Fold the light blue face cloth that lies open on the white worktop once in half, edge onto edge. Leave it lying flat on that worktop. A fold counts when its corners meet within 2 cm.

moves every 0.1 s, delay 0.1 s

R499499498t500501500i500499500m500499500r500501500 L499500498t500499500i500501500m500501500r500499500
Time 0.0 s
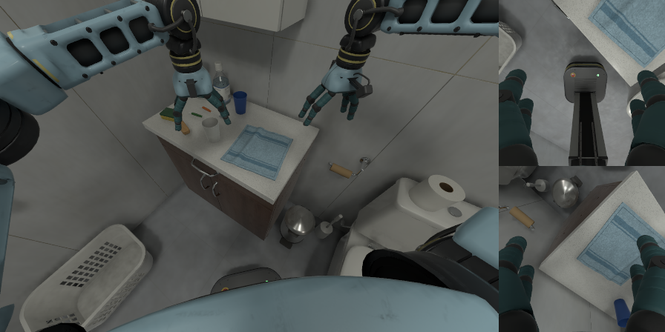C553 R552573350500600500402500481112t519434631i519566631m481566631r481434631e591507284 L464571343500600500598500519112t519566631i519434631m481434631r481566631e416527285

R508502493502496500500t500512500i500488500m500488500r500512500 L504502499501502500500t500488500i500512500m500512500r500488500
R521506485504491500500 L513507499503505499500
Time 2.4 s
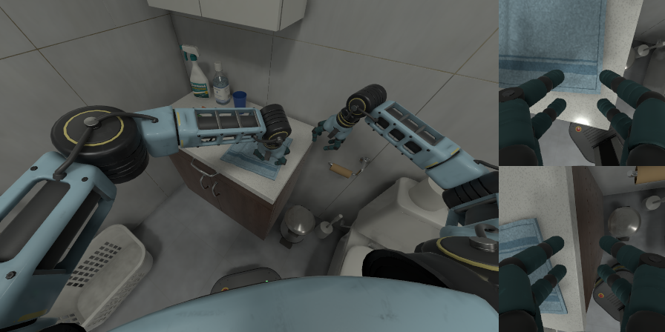C553 R566614367492595532579525445036t519474631i519526631m481526631r481474631e608571280 L517614345510593536592504462036t519526631i519474631m481474631r481526631e443545292

R450520558506458486500 L512522498504504500500
R452517554505463487500 L509520498503504501500
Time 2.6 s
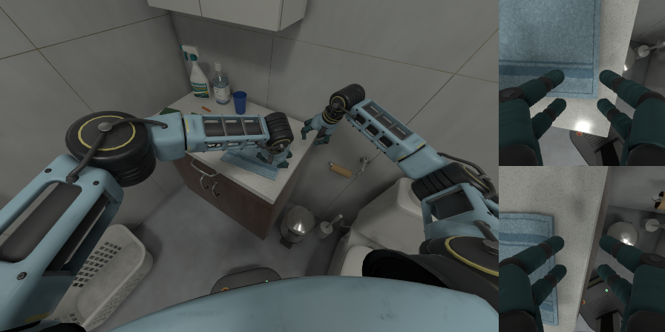C553 R558618377492594532592520467036t519474631i519526631m481526631r481474631e600575289 L519617345511592537591505459036t519526631i519474631m481474631r481526631e445547292

R458514546504469489500 L507516498
R464511537504476491500 L505512498
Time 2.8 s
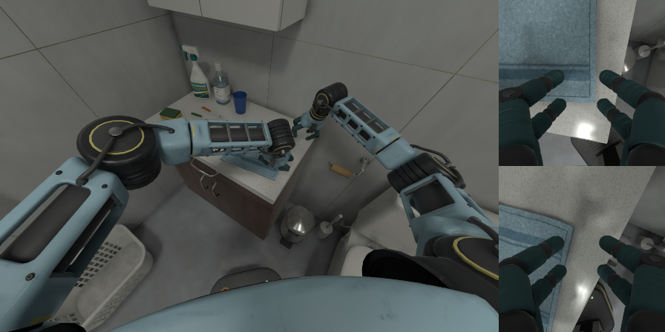C553 R551621385491594532598514486036t519474631i519526631m481526631r481474631e591576296 L521621345512592539590506458036t519526631i519474631m481474631r481526631e447549291

R474508525503483494500 L503508498501501500500
R484504514
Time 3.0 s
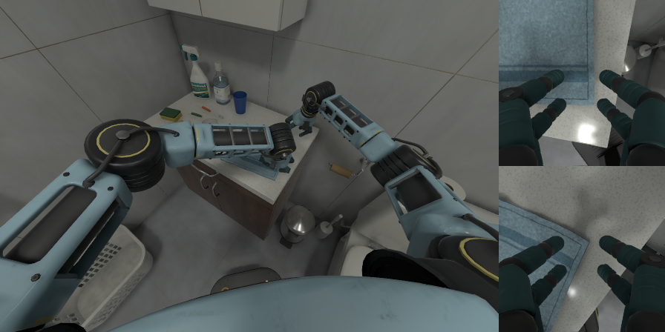C553 R546623391492594533600509500036t519474631i519526631m481526631r481474631e583576302 L522623344512591539590507457036t519526631i519474631m481474631r481526631e449550291

hold
hold
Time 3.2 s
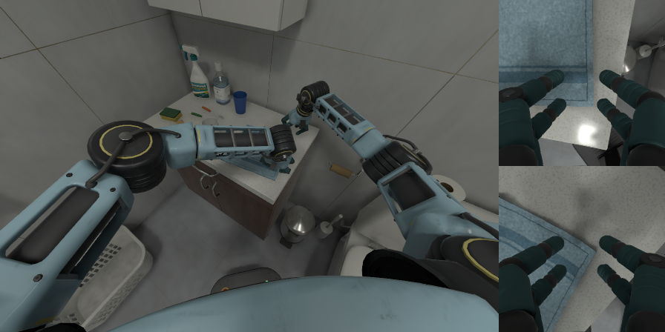C553 R544624394492594533600507505036t519474631i519526631m481526631r481474631e578575304 L522624344512591539590507457036t519526631i519474631m481474631r481526631e449551291

R499499499
hold
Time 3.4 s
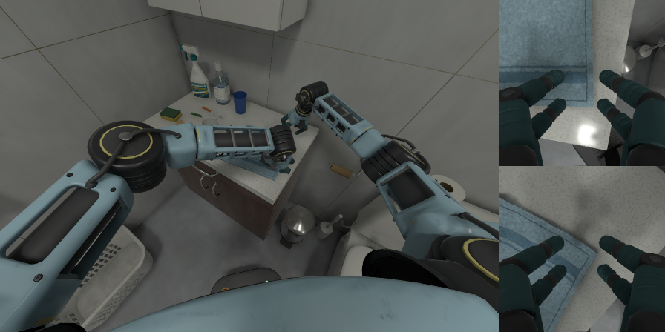C553 R543624394491594533600507506036t519474631i519526631m481526631r481474631e577575304 L522624344512591539590507457036t519526631i519474631m481474631r481526631e449551291

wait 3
R499498498 L498499497
hold
